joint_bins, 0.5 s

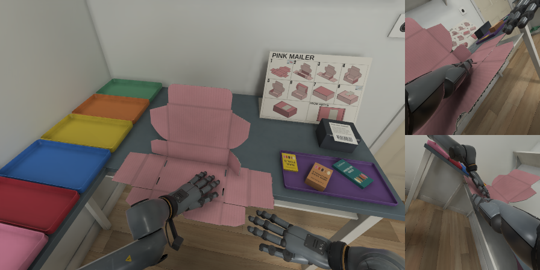R joints -32 38 -5 142 67 -57 -45, 344 -163 757, 14 27 -95, 46 83 30, 29, tips 58 103 74, 33 143 97, 6 153 102, -22 144 97. L joints -5 45 -44 128 -2 -40 36, 448 77 747, 26 -18 -95, -81 49 -32, 27, tips 58 -103 74, 33 -143 97, 6 -149 106, -22 -144 96. Torso joints 573. Base. Head 9 41. Camera 134 12 1336, 74 11 -66, 15 -99 0

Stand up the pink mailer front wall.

130 123 117 108 127 138 110 77 128 128 128 128 128 128 128 128 128 128 128 128 128 128 128 128 128 128 127 69 128 128 128 128 130 129 129 124 123 128 128 129 159 128 128 128 128 128
